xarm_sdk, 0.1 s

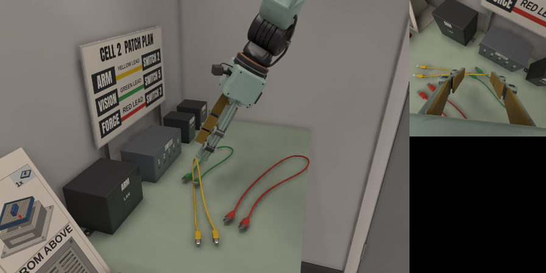R 616 -553 125, 46 16 -88, 37 -93 2, 84. Base. Camera 367 200 525, 28 -86 -43, -95 -31 0
arm.set_servo_cartesian([615.7, -552.7, 125.0, 178.4, -28.8, 22.6])
arm.set_gripper_position(405)
base.move(0.0, 0.0, 0.0)

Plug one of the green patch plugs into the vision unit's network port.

arm.set_servo_cartesian([625.0, -548.9, 121.1, 178.3, -26.3, 31.7])
arm.set_gripper_position(247)
base.move(-0.1, 0.0, 0.0)
